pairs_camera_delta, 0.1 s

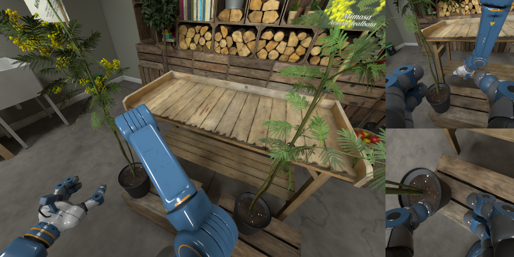R -221 209 896, -29 36 89, 94 26 21, 41, tips 0 -33 116, 15 31 117, -15 31 117. L -326 184 457, 16 -50 85, 98 14 -10, 65, tips 0 45 116, 15 -43 117, -15 -43 117. Camera 1373, 0 -76 -65

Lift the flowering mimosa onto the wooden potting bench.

R: position x=-6 y=+7 z=+3 rotation rx=-1.0 ry=+0.8 rz=+0.6 grip=+1 thumb thumb_x=+0 thumb_y=-1 thumb_z=-1 index index_x=+0 index_y=+1 index_z=+0 middle middle_x=+0 middle_y=+1 middle_z=+0 | L: position x=+1 y=+1 z=+9 grip=+1 thumb thumb_x=+0 thumb_y=+1 thumb_z=+0 index index_x=+0 index_y=+0 index_z=+0 middle middle_x=+0 middle_y=+0 middle_z=+0
